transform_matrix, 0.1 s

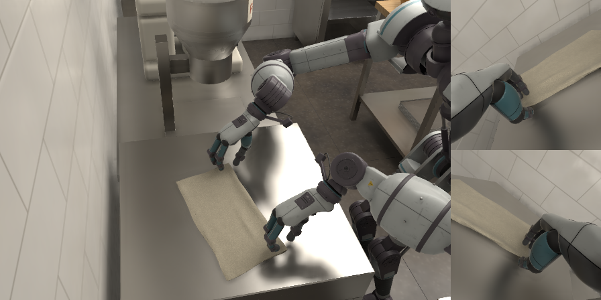R 723 23 1031, 18 6 -98, 95 26 19, 34, tips 21 30 153, 30 86 155, 6 85 155. L 641 328 1031, 16 5 -98, -95 -26 -17, 35, tips 22 -30 153, 30 -86 155, 6 -85 155. Camera 923 931 1917, -15 -73 -67, -98 19 1
right matrix: -0.262 0.949 0.177 0.723 0.965 0.256 0.057 0.023 0.009 0.186 -0.983 1.031; gripper: 0.034; thumb: 0.021 0.030 0.153; index: 0.030 0.086 0.155; middle: 0.006 0.085 0.155
left matrix: 0.266 -0.950 0.165 0.641 -0.964 -0.261 0.052 0.328 -0.007 -0.173 -0.985 1.031; gripper: 0.035; thumb: 0.022 -0.030 0.153; index: 0.030 -0.086 0.155; middle: 0.006 -0.085 0.155

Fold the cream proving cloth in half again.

right matrix: -0.262 0.957 0.128 0.715 0.965 0.259 0.037 0.021 0.003 0.134 -0.991 1.034; gripper: 0.035; middle: 0.006 0.085 0.154
left matrix: 0.266 -0.956 0.123 0.634 -0.964 -0.263 0.043 0.327 -0.008 -0.130 -0.992 1.035; gripper: 0.034; thumb: 0.022 -0.030 0.154; index: 0.030 -0.085 0.155
